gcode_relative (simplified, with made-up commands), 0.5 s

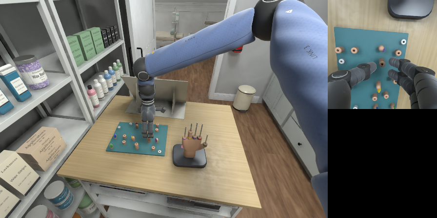R 714 54 973, -7 0 -100, -99 12 7, 26, tips 0 -25 177, 15 23 178, -15 24 178. Camera 145 -5 1568, 79 -2 -62, -3 -100 0

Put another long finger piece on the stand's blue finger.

G91 G1 X-0.5 Y0.5 Z-11.4 A0.0 B0.0 C0.0 S26.2
